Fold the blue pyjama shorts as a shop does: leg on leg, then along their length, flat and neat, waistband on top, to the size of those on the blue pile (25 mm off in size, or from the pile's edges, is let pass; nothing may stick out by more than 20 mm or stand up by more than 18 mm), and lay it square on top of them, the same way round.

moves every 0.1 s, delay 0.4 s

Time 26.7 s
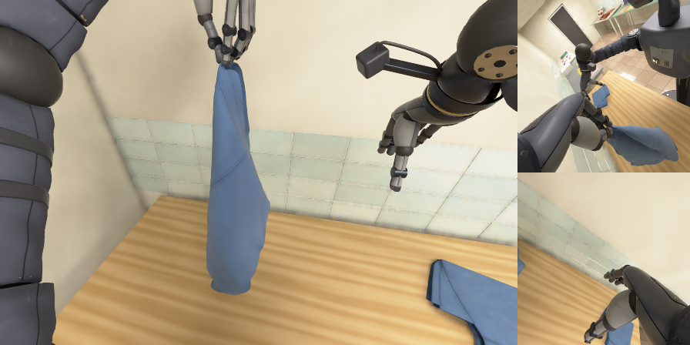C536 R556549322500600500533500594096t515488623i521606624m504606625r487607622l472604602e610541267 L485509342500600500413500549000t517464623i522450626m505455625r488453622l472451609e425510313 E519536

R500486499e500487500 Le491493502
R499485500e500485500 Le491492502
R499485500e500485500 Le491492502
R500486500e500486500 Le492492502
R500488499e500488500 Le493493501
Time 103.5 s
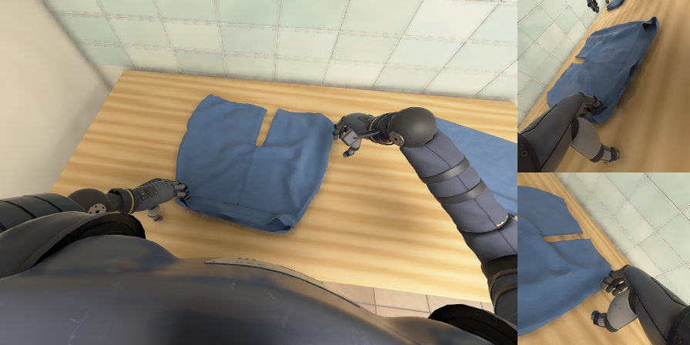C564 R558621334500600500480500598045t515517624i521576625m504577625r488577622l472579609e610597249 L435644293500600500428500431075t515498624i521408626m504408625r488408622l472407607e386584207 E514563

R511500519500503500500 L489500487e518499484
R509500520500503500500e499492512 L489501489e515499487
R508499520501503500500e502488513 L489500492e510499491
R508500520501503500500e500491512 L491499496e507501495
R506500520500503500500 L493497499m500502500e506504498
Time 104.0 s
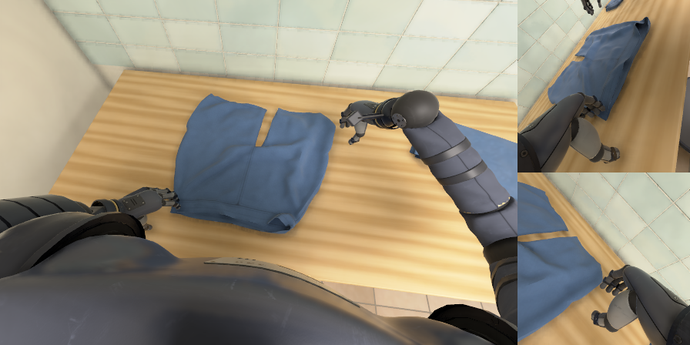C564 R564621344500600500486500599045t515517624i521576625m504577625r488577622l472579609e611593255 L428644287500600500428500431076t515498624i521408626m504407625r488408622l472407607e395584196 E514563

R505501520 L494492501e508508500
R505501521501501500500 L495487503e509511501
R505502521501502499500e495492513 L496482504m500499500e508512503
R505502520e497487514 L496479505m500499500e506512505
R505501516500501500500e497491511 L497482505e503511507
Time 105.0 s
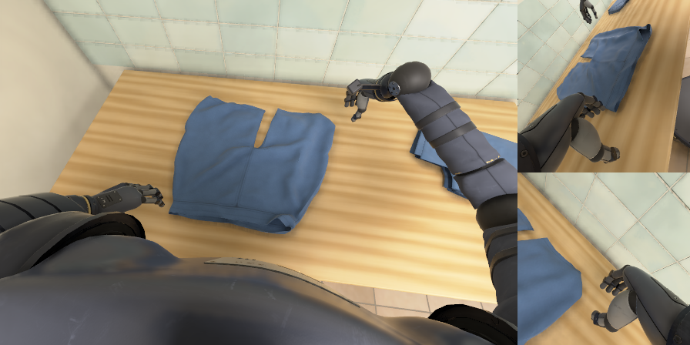C564 R571622366500600500493500600045t515517624i521576625m504577625r488577622l472579609e607585269 L421633286499600500428500431075t515498624i521408626m504408625r488408622l472407607e405590193 E514563

R495499496t500502500i500498500m500497500r500498500l500498500 L502495508500502500500t500503500i500497500m500497500r500496500l500497499e498510511
R488498491500499500500t500506500i500497500m500499500 L504489517500503500500e494520524
R481497487500498500500t500502500i500498500m500498500r500498500 L506483526500505500500t500503500m500497500e482520536
R476496483500497500500t500507500i500497500m500499500 L508479532500506500500
R474497482500496500500t500498500i500501500 L508479535500506499500
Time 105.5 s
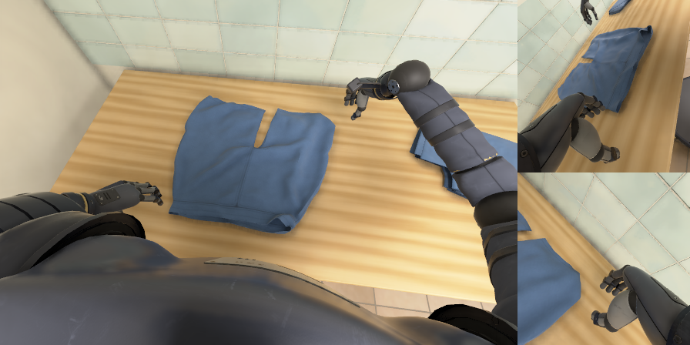C564 R571622367500600500493500600045t515517624i521576625m504577625r488577622l472579609e606585270 L421632287499600500427499431075t515498624i521408626m504408625r488408622l472406607e405591194 E514563

R474497483500496500500t500498500i500501500 L509480535500507499500
R474498483500497500500i500501500 L509482534500507500500
R474498483500497500500 L509486534500507500500
R475499484499496500500 L509490534500507499500
R475500485499496500500 L509494533500507500500
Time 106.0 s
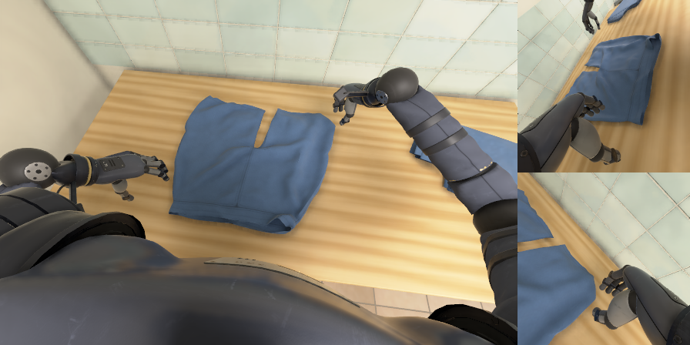C564 R559621358500600500488500599037t515522624i521574625m504574625r488575622l472577609e606587268 L425622303500600500421500439082t515502624i521405626m504405625r488404622l472404606e394600215 E514563

R475500486500497500500 L512497532501508500500
R475500487500497500500 L515499531501509499500e495495541
R476501487500497500500 L519500529501509499500e499496541
R476502488500496500500 L524501529501509500500e502495542
R476503488500496500500e489508503 L528501528501509500500e507497543
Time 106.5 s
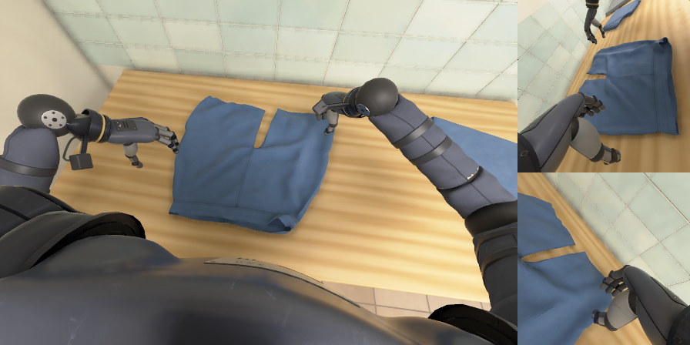C564 R545620349500600500482500598040t515519624i521574625m504574625r488575622l472577609e604589268 L431616322500600499413499451082t515502624i521405626m504405625r488404622l472404606e381597243 E514563

R477504489499497500500e488509503 L532501527500509499500e513501543
R476504489500497501500 L535501525500509499500e520506542
R476504489500497500500 L537501524501510499500e526508539
R477505489500497500500 L538501523501510499500e530509537
R476505489500497500500 L538501522501509500500
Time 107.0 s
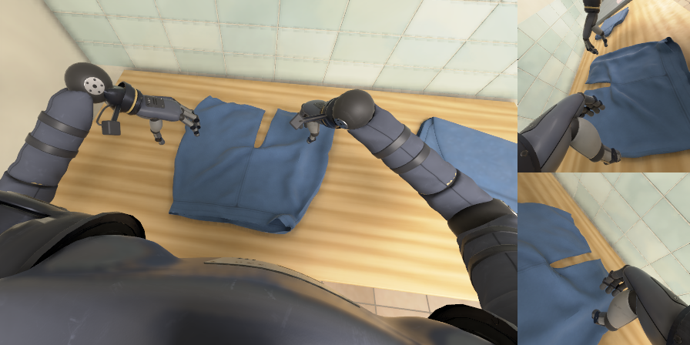C564 R531621343500600500475500597040t515519624i521574625m504574625r488575622l472577609e599592270 L443617338500600499405499467082t515502624i521405626m504405625r488404622l472404606e381594268 E514563

R476505489500497500500 L538502521501509500500
R476505489500497500500 L537502520501509499500
R477506489500497500500 L536502518500509499500
R476506488500496500500 L534503518500509500500
R474507486 L535506518501508500500
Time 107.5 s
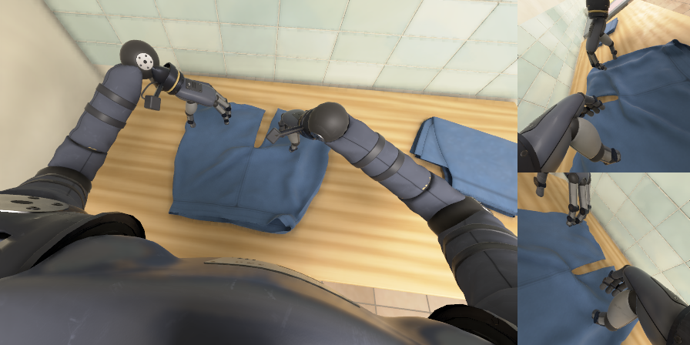C564 R518623337500600501470500595040t515519624i521574625m504574625r488575622l472577609e592596272 L464617351499600499401499485082t515502624i521405626m504405625r488404622l472404606e395598290 E514563

R472508485500498501500 L537509517501507500500
R469510484500498501500e484503506 L538514516501507500500
R470513484500498500500e486495512 L538518515501507500500
R475515487500498500500e490492512 L533523512501507501500
R480516490500498500500e493493510 L526526509500506501500
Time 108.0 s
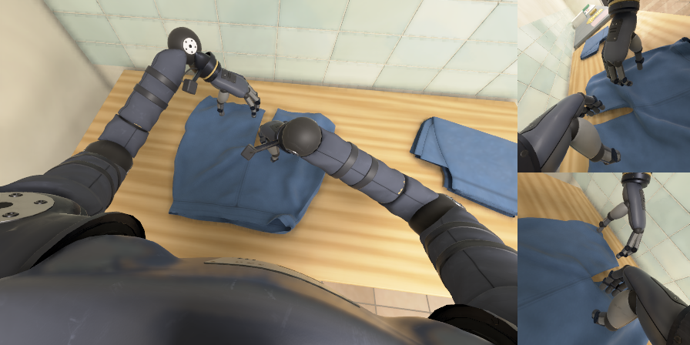C564 R504627330500600501465500594040t515519624i521574625m504574625r488575622l472577609e585599274 L484620362500600499400500502082t515502624i521405626m504405625r488404622l472404606e414598305 E514563

R488520493500498500500e497495506 L516529505500504500500
R496522497 L506531502501503500500
R500521499 L501528500
R500518500 L500522500
R500510500 L500512500
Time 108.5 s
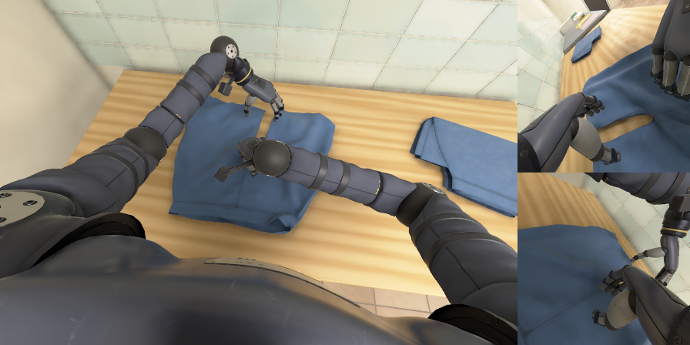C564 R490634323500600501462499592040t515519624i521574625m504574625r488575622l472577609e578598279 L500631368498600499401498514082t515502624i521405626m504405625r488404622l472404606e433596313 E514563

hold
hold
L499500499
hold
R500501500 L500500500
